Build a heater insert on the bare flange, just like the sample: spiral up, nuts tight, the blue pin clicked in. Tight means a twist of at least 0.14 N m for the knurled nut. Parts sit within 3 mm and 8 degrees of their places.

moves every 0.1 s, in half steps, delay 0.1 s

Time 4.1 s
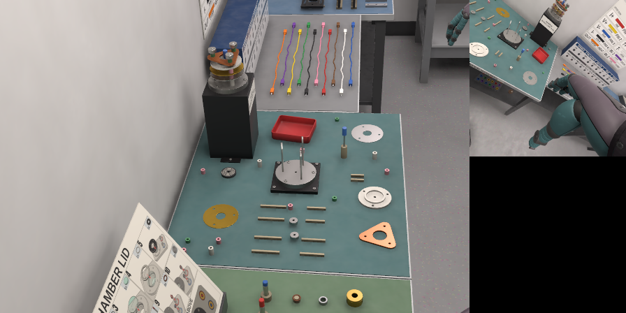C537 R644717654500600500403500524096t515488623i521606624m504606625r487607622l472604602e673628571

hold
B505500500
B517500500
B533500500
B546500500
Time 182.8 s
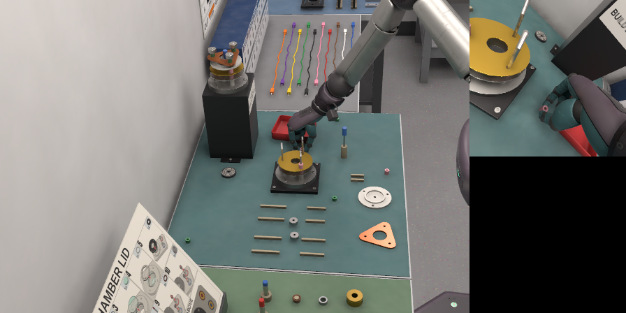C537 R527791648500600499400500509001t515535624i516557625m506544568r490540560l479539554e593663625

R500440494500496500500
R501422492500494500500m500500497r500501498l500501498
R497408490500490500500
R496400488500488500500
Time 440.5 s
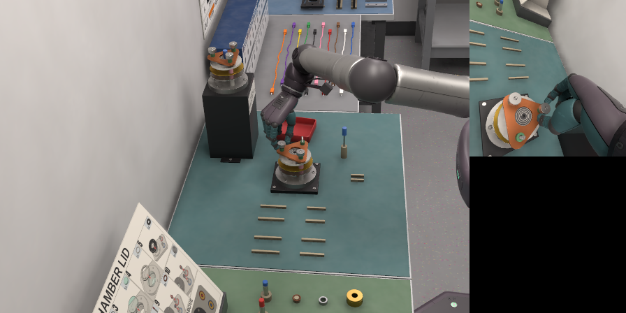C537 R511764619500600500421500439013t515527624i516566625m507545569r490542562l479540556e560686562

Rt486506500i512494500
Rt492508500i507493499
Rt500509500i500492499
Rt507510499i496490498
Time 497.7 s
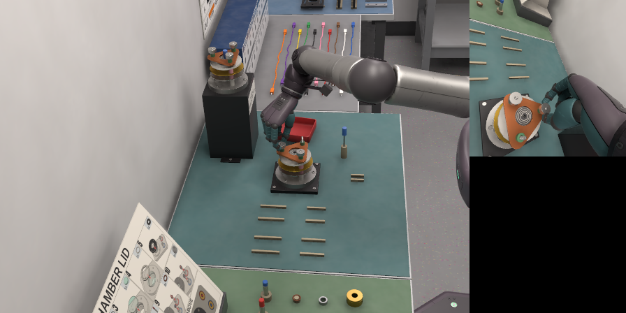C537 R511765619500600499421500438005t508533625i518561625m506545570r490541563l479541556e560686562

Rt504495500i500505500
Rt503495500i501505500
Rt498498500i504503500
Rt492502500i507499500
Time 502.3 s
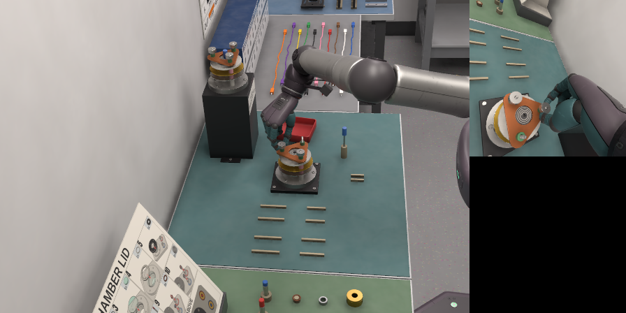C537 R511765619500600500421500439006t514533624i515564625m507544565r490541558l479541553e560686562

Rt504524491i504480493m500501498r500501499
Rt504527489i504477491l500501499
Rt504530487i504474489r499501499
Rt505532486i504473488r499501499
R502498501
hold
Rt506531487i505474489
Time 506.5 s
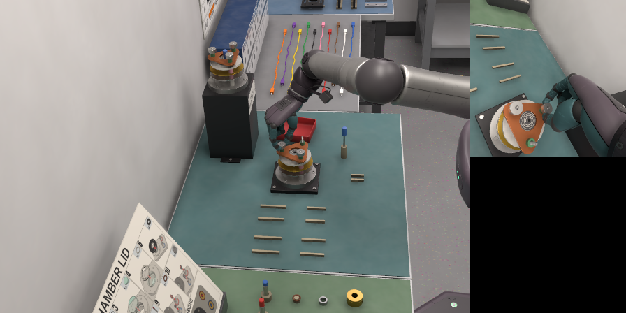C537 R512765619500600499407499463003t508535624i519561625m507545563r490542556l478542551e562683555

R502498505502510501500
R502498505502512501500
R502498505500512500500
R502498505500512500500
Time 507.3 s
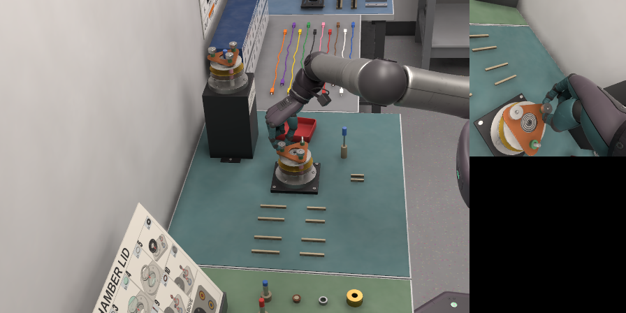C537 R512765618499600499404499473003t508534624i519561625m507545563r490542556l478542551e563682553

Rt513527489i502476489
Rt506513496i500489496
Rt499500500i501500500
Rt498498499i503501500
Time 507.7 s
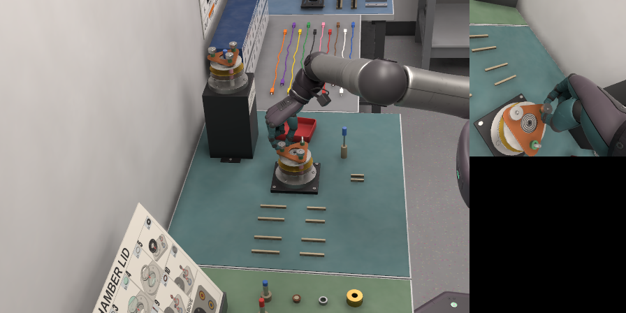C537 R512765618499600499404499473005t510533624i517563625m507545563r490542556l478542551e563682553

Rt498496500i501503500
Rt501486500i500511501m500499504r500498502l500499501
R503498503t504488500i498513500m500499506r500498506l501498505
Rt506492500i498509500m500500507r500500505l500499503
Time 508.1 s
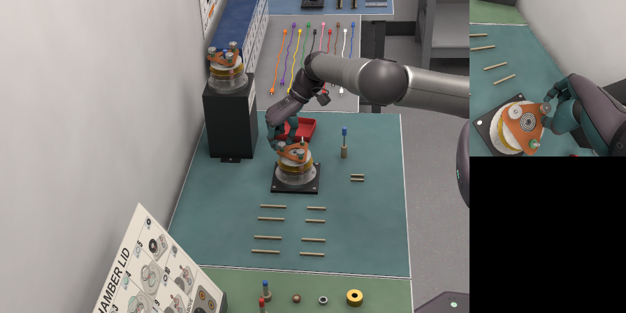C537 R512765619499600499404499473021t510522624i518573626m507544566r490541558l478541553e563682553

Ri498500500m500500506r500500503l501499505
Rm500500505r500500502l500499504
Ri499497500m500500504r500500502
Rt501501501r500500502l500499502
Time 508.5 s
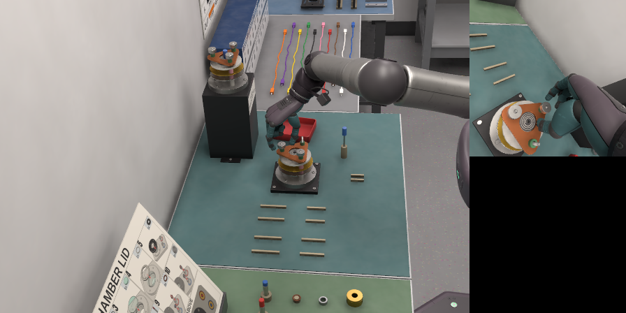C537 R512765619499600499404499473023t514520624i515573626m507544573r490541563l478539558e563682553

Rr500500502
Rr500500502l501500501
Rr500500502
hold
Rr500499501
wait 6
R502498501500486500500
R504498501500472500500
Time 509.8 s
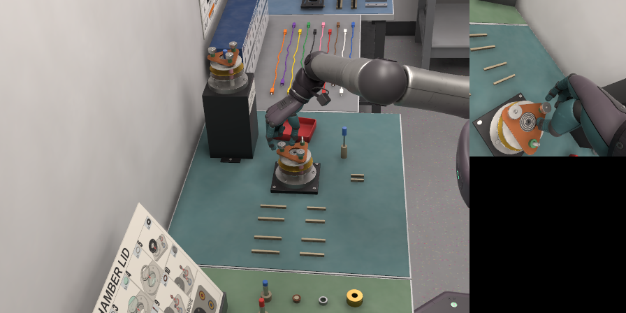C537 R512765619499600499404499473022t515521625i515573625m507544574r490540566l479539559e563682553

R503498503500462500500
R503498503500460500500e488512532
R502498501500460500500e488514532
R502500501500462500500e489514530
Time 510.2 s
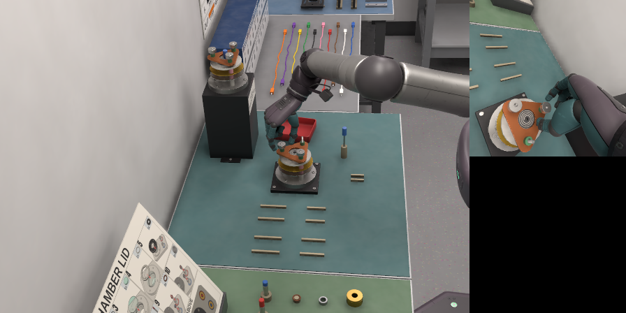C537 R512765619500600499412500452022t515521625i515573625m507544574r490540566l479539559e561683559

R502500501499460502500e490512533
R504498501499460502500e490514533
R504498501499460502500
R502498501500460500500
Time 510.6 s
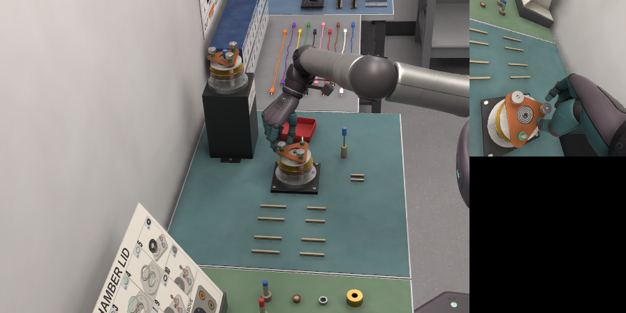C537 R512765619499600500426499432022t515521625i515573625m507544574r490540566l479539559e560685564

R502500501500460500500
R502500501500462500500
R502498501500474500500
R502498501
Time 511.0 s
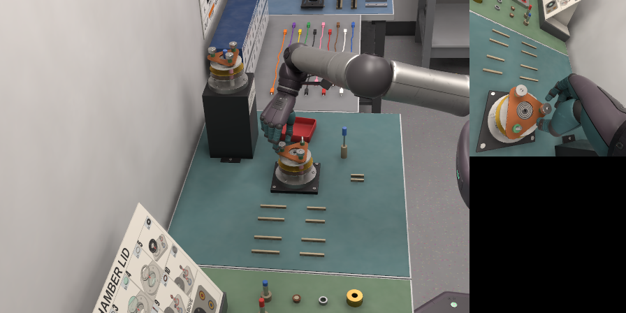C537 R512765619499600500444500417022t515521625i515573625m507544574r490540566l479539559e559687569

R502498501
hold
hold
Rt500506500i500495500
hold
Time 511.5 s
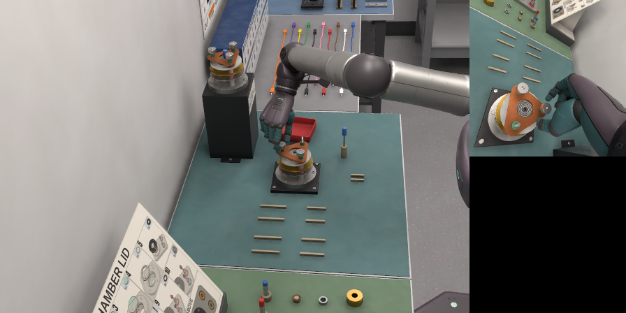C537 R512765619500600500447500415021t515522625i515572625m507544574r490540566l479539559e558687569

Rt500506500i500495500
Rt500506500i500495500
Rt500505500i500495500
Rt500505500i500495500
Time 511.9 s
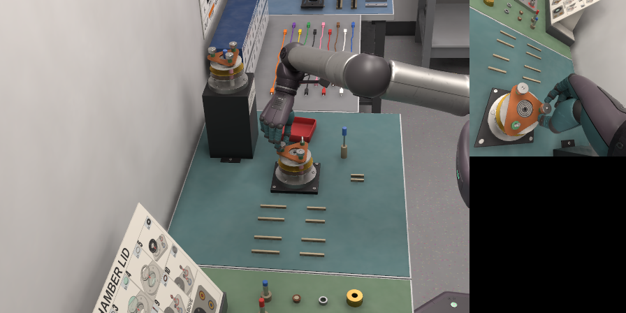C537 R512765619500600500447500415009t515530625i515566626m507544574r490540566l479539559e558687569

Rt500506500i500499500
Rt500502499i500497499
Rt501513496i502487496m500500499r500500499l500500499
Rt502524490i504476491m500500497r500500497l500500497
Rt504531486i506469486
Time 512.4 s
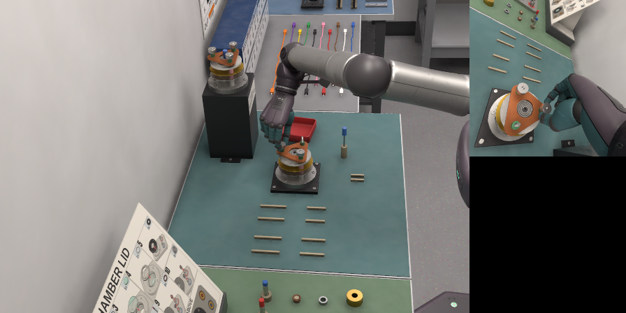C537 R512765619500600500447500415005t516533624i515563625m507544573r490540565l479539558e558687569

Rm500500497r500500497
Rm500500497r500500497l501501498
Rm500500497l501501498
Rm500500497r500500497l501501498
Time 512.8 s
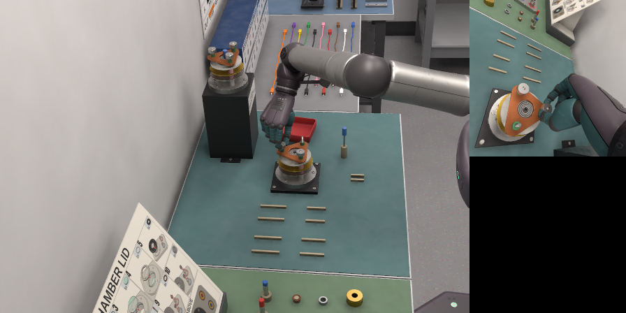C537 R512765619500600500447500415003t518535624i515562625m507544569r490540561l479540555e558687569

R502498501m500500497r500501497l500500498
hold
Rm500500497r500501497l500500498
hold
Rm500500497r500501498l500501498
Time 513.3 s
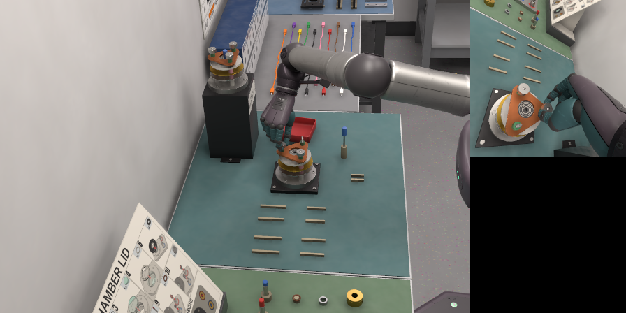C537 R512765619500600500447500415002t518536624i515562625m507544565r490541557l479540552e559687569

hold
hold
R502498501m499501499r500502499l500501499
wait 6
R502496501
hold
hold
R501498503
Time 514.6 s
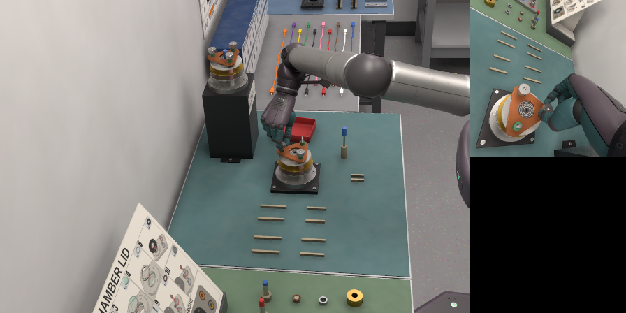C537 R512765619500600500447499415002t518536623i515561625m506545562r490543556l478542550e559687569

hold
R503498503
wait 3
R501496503500502500500
R501496503500506500500
R501498503500508500500
R501498503500510500500
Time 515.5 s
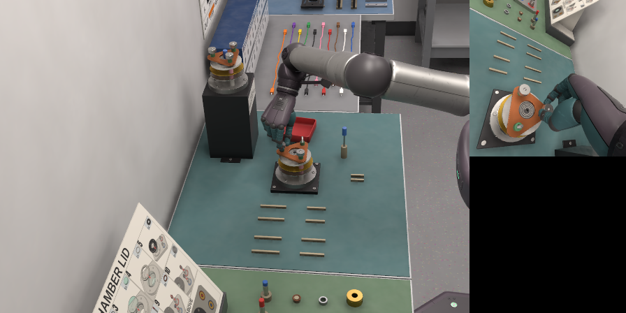C537 R513765619500600499445499416001t518537623i515561625m506545562r490543556l478542550e559686569

R501498503500510500500
R501496503500510500500
R501498503500510500500
R501498503501510503500
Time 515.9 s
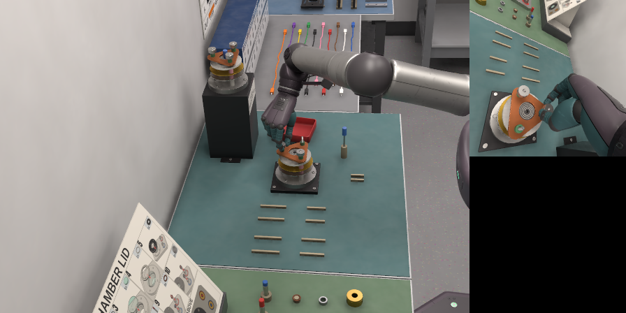C537 R513765619500600499441499420001t517537623i515561625m506545562r490543556l478542550e559686568

R501498503501510503500
R501496503500510500500
R501496503500510500500
R501498504500510500500
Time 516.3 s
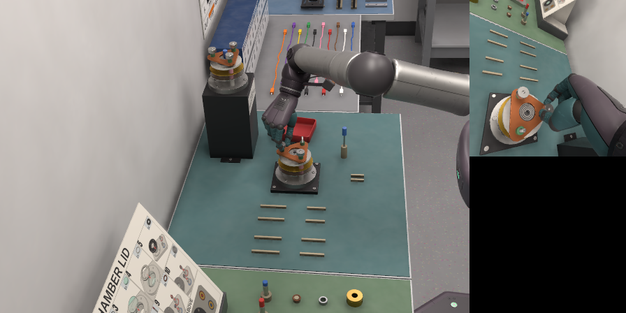C537 R513765618500600499436499423001t517537623i516561625m506545562r490543556l478542550e560685567

R501498504502510501500
R501496504500512500500
R501496504500512500500
R501498504500510500500
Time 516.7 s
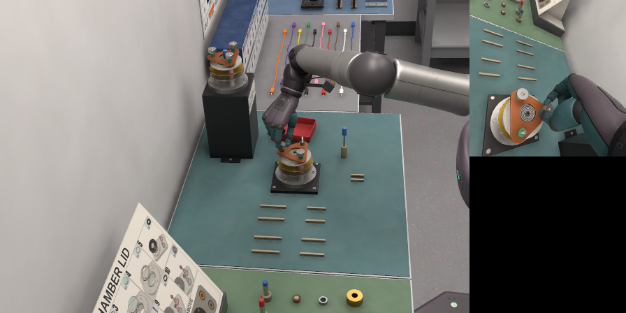C537 R513765618500600499432499427000t521546620i516557624m506545562r490543556l478542550e560684565

R498496510502510501500t498517492i505476489
R503496510502510501500t497511495
R504496508502512501500
R504498508502512501500t497512494i505475488
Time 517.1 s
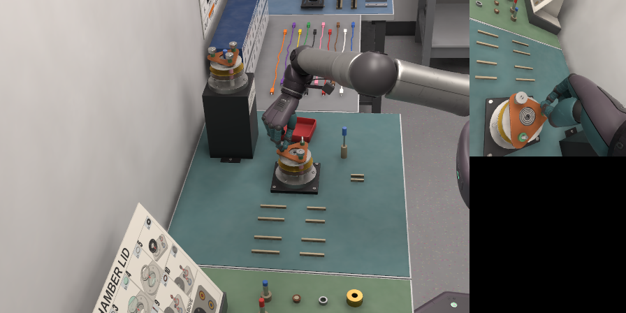C537 R512765617500600499428499431000t522551619i516557624m506545562r490543556l478542550e560683564

R504498508502512501500t497513493
R504498508500510500500
R504498508500510500500
R504498508500510500500
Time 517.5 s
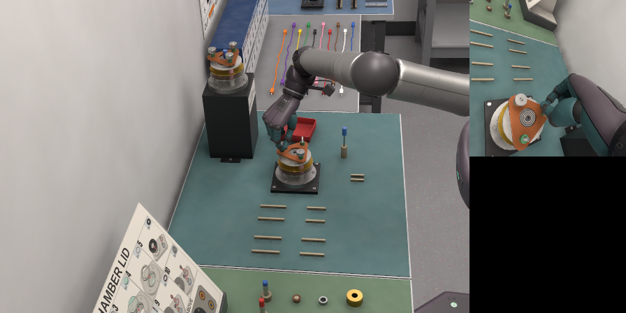C537 R512765617500600499424499435000t522551619i516556624m506545562r490543556l478542550e561682563

R504498508502512501500t493491506i499505502m500498512r500497511l501497509
R504498508502512501500
R504498508502512501500t494491505
Rt495497501i501493498r500500502
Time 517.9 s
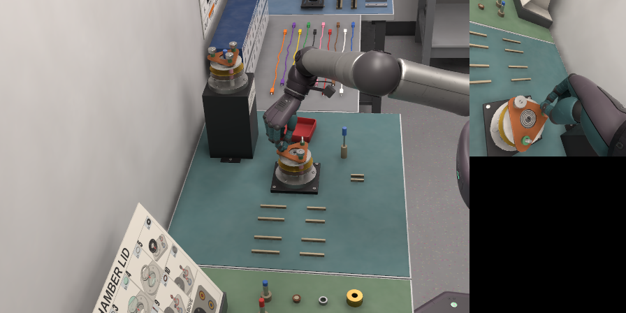C537 R512765617499600499420499440000t521550622i516561626m506543573r490540566l479539559e562682561

Rt496509495i503479492m500500498r500500497l500501498
R504500506500502500500t498519489i506470486m500500497l501500497
Rt498519489i506472486m500500497r500500497l501500497
Rm500500497r500500497l501500498
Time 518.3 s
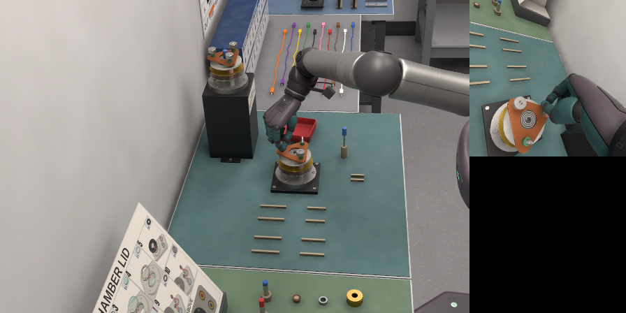C537 R512765617499600499419499442000t521553620i516555624m506543571r490540563l479539557e562681561

Rm500500497r500500497l500500498
Rt497512493i504477489m500500498r500500498
Rt496495500i502492496m500500501r500500502l500500501
Rt495480503i499510500m500500505r500501504l500500503
Rt494473505i498517501r500500504l500500503
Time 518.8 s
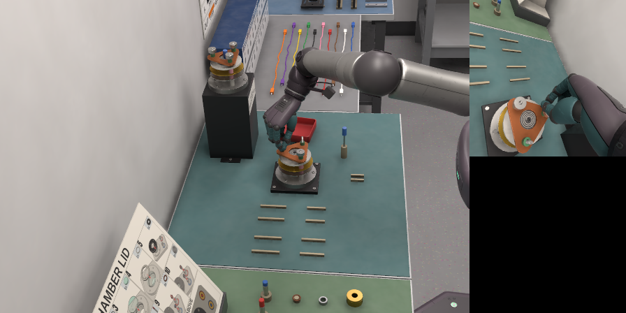C537 R512765617499600499419499442000t521551620i517556624m506543570r490540562l479539556e562681561

Rt494472505i498518501m500500502l500500503
Rt493467505i499511501m500500501r500500502
R501500503t496483501i500503500
Rt499496500
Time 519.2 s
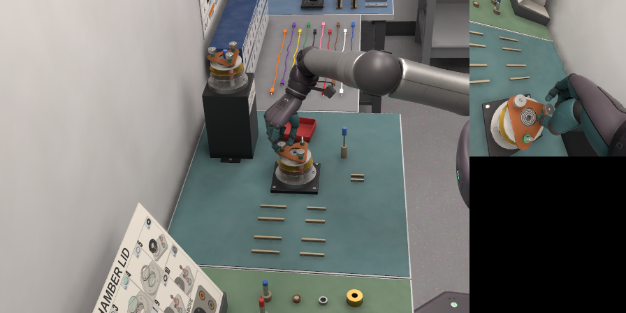C537 R513765618500600499419499442024t515520625i515574625m506543573r490540566l479539559e562681561

Rt500503500i500499500
Rt501504500
hold
hold
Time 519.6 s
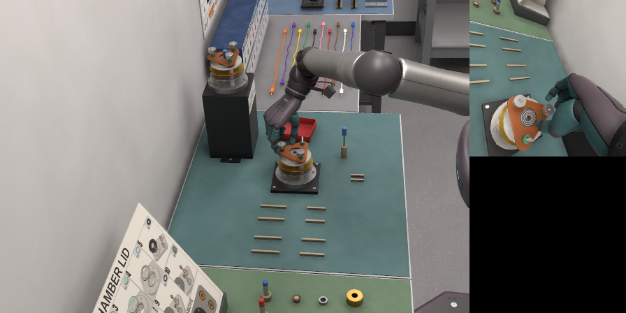C537 R512765618500600499419499442022t515520625i515573625m506543574r490540566l479539559e562681561

Rt500501500
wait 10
R504498501500486500500
R504498501500472500500
R501500503500464500500
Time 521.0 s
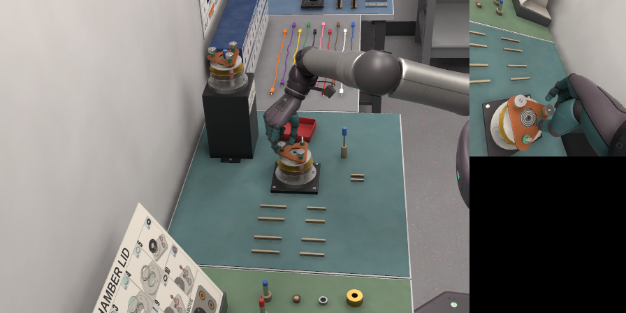C537 R513765618500600500423499436022t515521625i515573625m506543574r490540566l479539559e561682563

R501500503500462500500e490516528
R502498501500460500500e489518526
R504498501500460500500e489518526
R502498501499460502500e490518526
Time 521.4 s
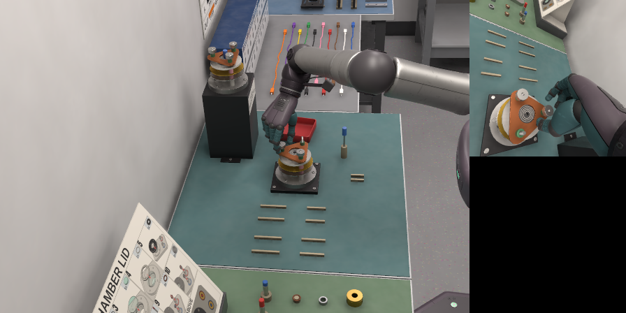C537 R512765618500600500441500419022t515521625i515573625m506543574r490540566l479539559e560684567

R502500501499460502500
R502500501500460500500
R502500501500460500500
R502498501500460500500
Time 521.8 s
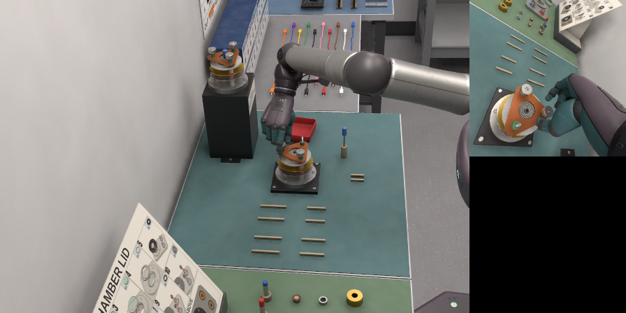C537 R512765618500600500462500407022t515521625i515573625m506543574r490540566l479539559e558687571

R502498501500464500500e500500530
R504498501500474500500e501496526
hold
hold
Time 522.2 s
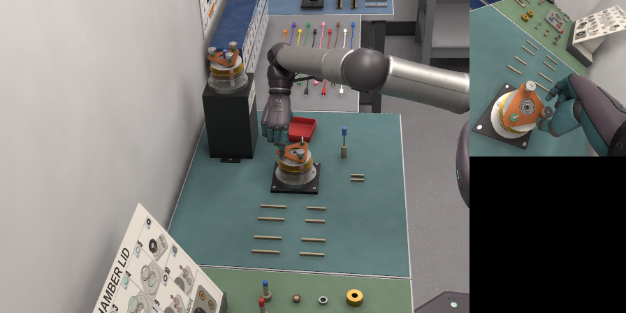C537 R512765618500600500479500402022t515521625i515573625m506543574r490540566l479539559e559687575

R502498501
hold
Rt500506500i500495500
hold
Rt500506500i500495500
Rt500505500i500495500
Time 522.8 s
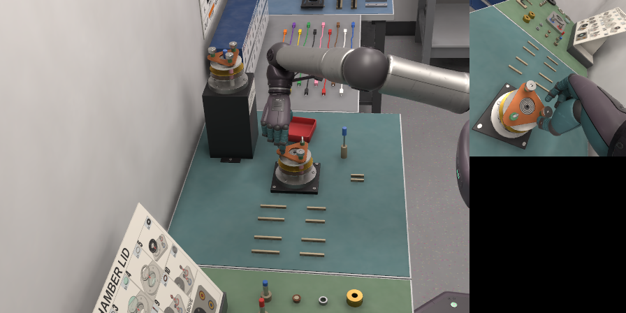C537 R512765618500600500479500402015t515526625i515569625m506543574r490540566l479539559e559687575

Rt500505500i500495500
Rt500500499i500495500
Ri500495500
Ri500495500
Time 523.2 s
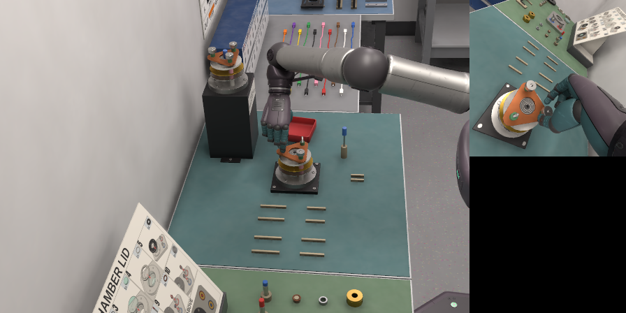C537 R512765618500600500479500402010t515528625i516564626m506543574r490540566l479539559e559687575

Ri501494500
Rt500499500i501494500
Ri501494500
Rt500504499i500495498
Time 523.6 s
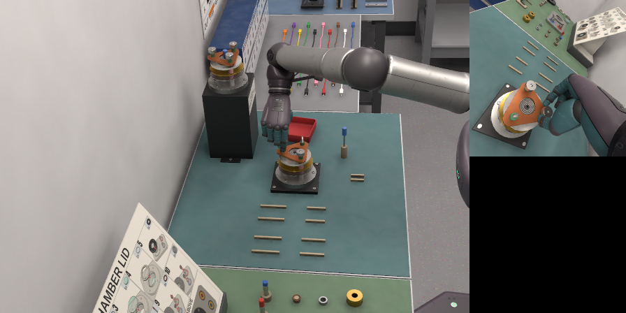C537 R512765618500600500479500402009t515526624i516558626m506543574r490540566l479539559e559687575

Rt501512497i502488495m500500498r500500497l500500498
Rt501514497i502486494m500500497
Rt500513497m500500497l501500497
Rt500515496i502485494m500500497r500500497
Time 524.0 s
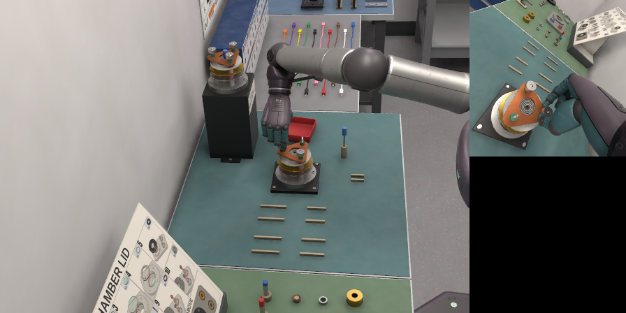C537 R513765618500600500479500402004t516530623i516555625m506543572r491540563l479539557e559687575

Rt501517495i503482493m500500497l501500498
Rt501520493i504480490m500500497r499500497l500500498
R502498501t501522492i504478489m500500497r499500497l500500498
Rt502524490i505477487m500500497l500500498
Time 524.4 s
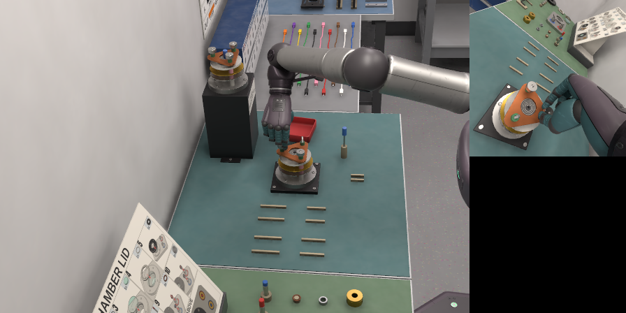C537 R513765618500600499479499402000t518535623i517549623m506543568r490540560l479539554e559687575

Rt501523490i504479488m500500497r500501497l500501498
R498496499t500522491i504480489m500500497l500501498
Rr500501498
R500496500t497500503i499505504m500500509r500499508l500499507
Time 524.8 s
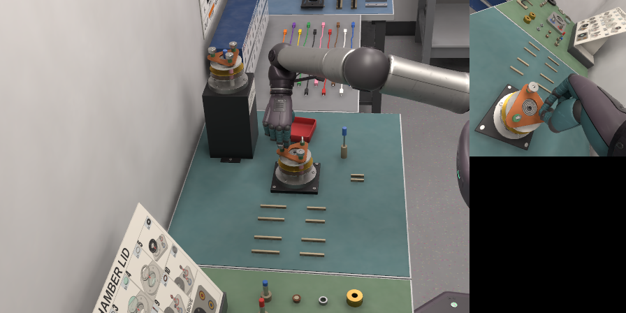C537 R514765618500600499479499402000t518537622i518546622m506544564r490541557l479540552e559686575

Rt497501502i499504503
R500498500t497503501
R501500498t497507500
hold
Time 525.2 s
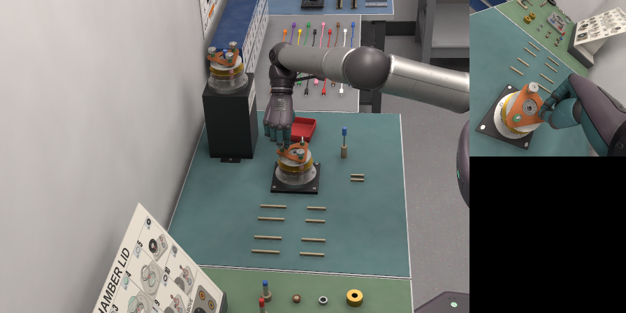C537 R514765618500600500479500402000t517537625i517549625m506543574r490540566l479539559e559686575

Rt498507498i501494498
Rt499518492i503482492m500500498r500501498l500500498
R502498501t501528486i506472485m500500497r500500497
R502498501t500521491i503483492m500500497l501500497
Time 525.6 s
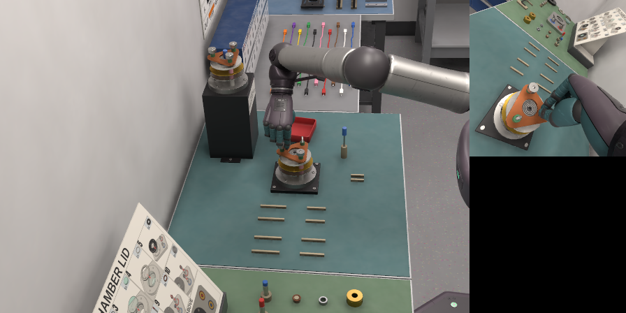C537 R514765618500600500479500402000t517539625i518548625m506544572r490540564l479539558e559686574

Rt501529486i504475486m500500497r500500497
Rt502530485i506473484m500500497r500500497l501501498
Rt502531485i506472484m500500497l500500498
Rm500500497r500500497l500500498
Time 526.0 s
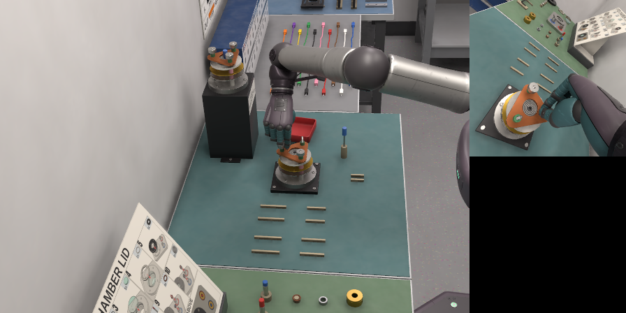C537 R514765618500600500479500402000t517539624i517548624m506544568r490540561l479540555e559686574

Rm500500497l500500498
R503498499m500500497r500501497l500501498
Rm500500497l500501498
Rm500501498
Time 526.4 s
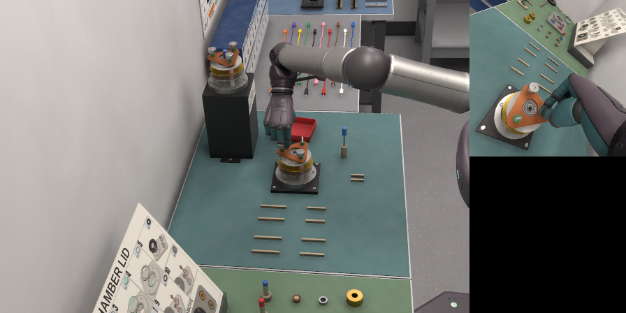C537 R514765617500600500479500402000t517540624i517548625m507544565r490541558l479540553e559686574

Rm500501498r500501499l500501499
Rl500501499
hold
Rr499501499l500501499
hold
Rr500501499
R502498501500504500500
R502498501500506500500
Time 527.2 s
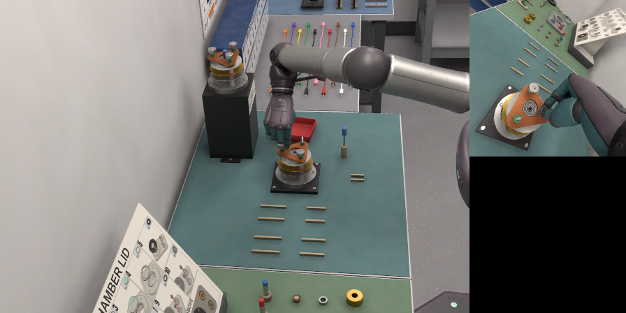C537 R514765617500600500479500402000t517540624i517548625m507545563r490542556l478542551e559685574

R502498501500508500500
R502500501500510500500
R502500501500510500500
R502498501500510500500
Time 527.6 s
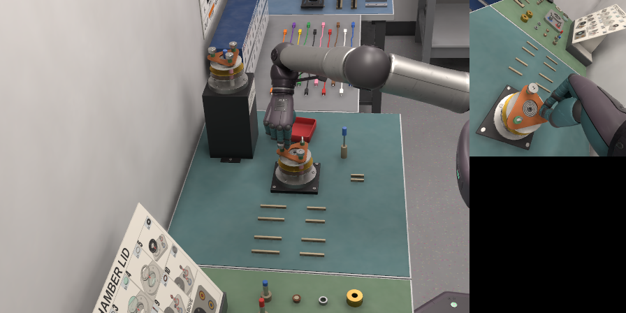C537 R514765617500600500474500403000t517540624i517548625m507545563r490543556l478542551e559685574

R502498501500510500500
R502498501499510502500
R502498501499508502500t501524489i504479489
R502498501500508500500t500515494i502487494m500501499r499501499
